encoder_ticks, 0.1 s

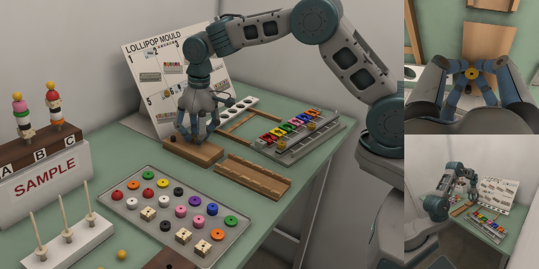R joints 12 -25 42 78 0 60 -40, 680 63 894, 0 0 -100, 61 79 0, 24, tips 0 -21 158, 21 0 158, 0 22 157, -22 0 158. Torso joints 585. Base. Camera 143 758 1434, 51 -68 -52, -79 -62 4
2188,1769,2529,2930,2050,2735,1591,24,0,-21,158,21,0,158,0,22,157,-22,0,158,585,0,0,2048

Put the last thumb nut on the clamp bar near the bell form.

2189,1769,2527,2932,2049,2735,1591,7,0,-10,153,6,0,150,0,7,150,-6,0,150,585,0,0,2048
